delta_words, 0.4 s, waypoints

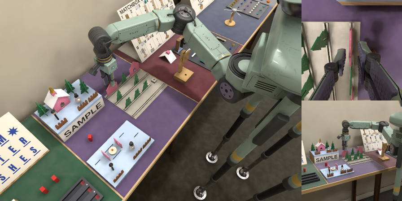R -189 733 628, 0 100 0, -79 0 62, 20. Base. Camera 827, 0 82 58, 100 0 0

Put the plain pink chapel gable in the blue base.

R down 20 tipaway 0 B500500500
